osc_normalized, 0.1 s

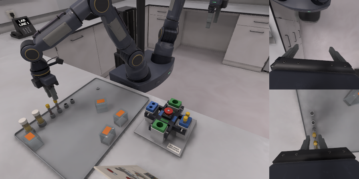R -62 -636 1012, 0 0 -100, 100 8 0, 29. L 355 124 1226, 0 0 -100, 0 100 0, 110. Base. Camera 584 -817 1471, -50 60 -62, 78 63 -2

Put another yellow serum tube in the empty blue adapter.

[0.001, 0.001, -0.036, 0.000, 0.000, 0.000, 0.47, 0.000, 0.000, 0.000, 0.000, 0.000, 0.000, -1.00, 0.000, 0.000, 0.000]
